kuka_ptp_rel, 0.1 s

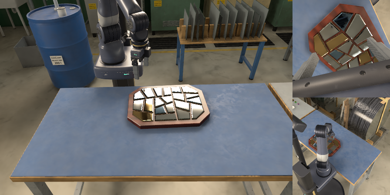R joints -34 18 107 0 56 -37, 343 190 202, 0 0 -100, -95 32 0, 110. Torso joints 530. Base. Camera 1194 263 722, -78 -5 -63, -3 100 -5

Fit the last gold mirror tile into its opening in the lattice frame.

END
